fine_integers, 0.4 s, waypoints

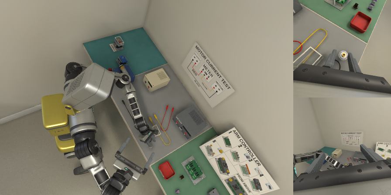R 262 -307 1364, 74 67 -7, 68 -73 11, 110. L 460 -227 910, 38 -55 -75, -82 -57 0, 36. Base. Camera 71 -427 2164, 32 37 -87, 93 -29 22
26229,-30721,136350,-18507,-8368,-17998,11000,46022,-22719,91002,23592,-12363,9024,3613,0,0,0

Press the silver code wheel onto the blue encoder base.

26246,-30688,136399,-18508,-8369,-17998,11000,45666,-22981,90400,23580,-12380,9011,3613,0,-2,-4
